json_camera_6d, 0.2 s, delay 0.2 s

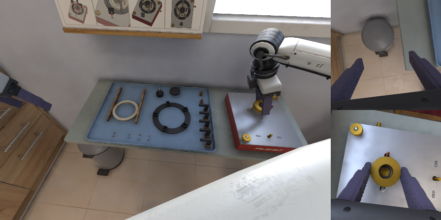R 373 -19 561, 42 58 69, -8 79 -61, 60. L -447 -17 490, 3 35 94, 99 8 -6, 93. Base. Head -20 52. Camera 519, 0 -62 -79
{"right": {"position": [0.373, -0.019, 0.561], "rotation": [0.903, -0.205, -0.378, -0.079, 0.786, -0.614], "gripper": 0.060}, "left": {"position": [-0.447, -0.017, 0.490], "rotation": [0.096, -0.935, 0.341, 0.995, 0.080, -0.062], "gripper": 0.093}, "base": [0.000, 0.000, 0.000], "head": [-0.350, 0.906]}

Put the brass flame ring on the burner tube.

{"right": {"position": [0.372, -0.018, 0.561], "rotation": [0.902, -0.205, -0.379, -0.079, 0.786, -0.613], "gripper": 0.054}, "left": {"position": [-0.447, -0.017, 0.490], "rotation": [0.096, -0.935, 0.341, 0.995, 0.080, -0.062], "gripper": 0.093}, "base": [0.000, 0.000, 0.000], "head": [-0.349, 0.904]}
